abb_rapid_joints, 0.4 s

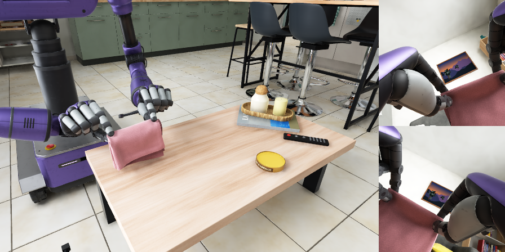R joints 47 15 -100 86 -86 -88 118, 687 67 155, 95 23 -23, 23 0 97, 0, tips 28 70 215, 28 100 218, 12 78 109, -18 75 98, -39 73 89. L joints -5 14 -15 100 14 38 -3, 693 238 172, 94 -26 -21, -21 0 -98, 0, tips 28 -65 218, 29 -96 221, 11 -79 110, -18 -75 98, -39 -73 89. Torso joints 190. Camera 1441 -99 584, -73 49 -48, 55 83 0
T_ROB_R: MoveAbsJ [46.8,14.7,-100.3,86.2,-85.5,-87.7,117.7], vmax, fine, tool0;
T_ROB_R: g_MoveTo 0.0;
T_ROB_R: Set_thumb [27.9,69.9,215.3];
T_ROB_R: Set_index [28.0,99.9,218.3];
T_ROB_R: Set_middle [11.6,78.5,108.9];
T_ROB_R: Set_ring [-18.0,74.9,97.8];
T_ROB_R: Set_little [-38.8,73.4,88.9];
T_ROB_L: MoveAbsJ [-5.0,14.3,-15.0,100.2,13.8,38.0,-3.0], vmax, fine, tool0;
T_ROB_L: g_MoveTo 0.0;
T_ROB_L: Set_thumb [27.7,-65.3,217.9];
T_ROB_L: Set_index [29.5,-95.6,220.7];
T_ROB_L: Set_middle [11.4,-79.2,109.5];
T_ROB_L: Set_ring [-18.0,-74.9,97.8];
T_ROB_L: Set_little [-38.7,-73.0,88.5];
Set_torso [189.5];

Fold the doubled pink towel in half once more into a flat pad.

T_ROB_R: MoveAbsJ [48.7,14.1,-98.3,83.6,-84.3,-84.9,119.8], vmax, fine, tool0;
T_ROB_R: g_MoveTo 0.1;
T_ROB_R: Set_thumb [27.6,80.5,211.7];
T_ROB_R: Set_index [30.2,86.5,214.3];
T_ROB_R: Set_middle [11.5,78.7,109.1];
T_ROB_R: Set_ring [-18.4,75.5,97.3];
T_ROB_R: Set_little [-37.9,73.3,88.9];
T_ROB_L: MoveAbsJ [-0.5,13.9,-15.1,97.4,14.1,36.5,-2.2], vmax, fine, tool0;
T_ROB_L: Set_thumb [28.3,-84.8,211.2];
T_ROB_L: Set_index [32.5,-73.3,212.5];
T_ROB_L: Set_middle [11.4,-79.2,109.4];
T_ROB_L: Set_ring [-18.4,-75.4,97.4];
T_ROB_L: Set_little [-37.4,-72.2,89.1];
